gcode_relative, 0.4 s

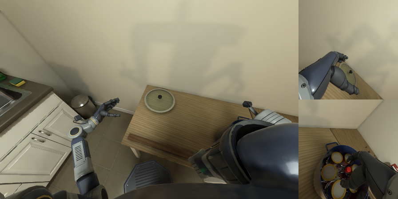R 160 -596 206, -4 -1 -100, -6 -100 1, 63, tips 15 8 124, 24 86 125, 7 85 125, -10 40 66, -21 39 59. L 478 91 234, 3 -100 -7, -100 -3 0, 96, tips 16 12 122, 21 -106 124, 4 -106 125, -12 -107 121, -28 -105 102. Base. Camera 105 -19 743, 60 -14 -79, -23 -97 0

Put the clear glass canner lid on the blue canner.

T1 G91 G1 X91.4 Y66.8 Z-14.2 A-0.1 B-0.7 C5.2 S62.7
T2 G91 G1 X0.1 Y0.3 Z-0.1
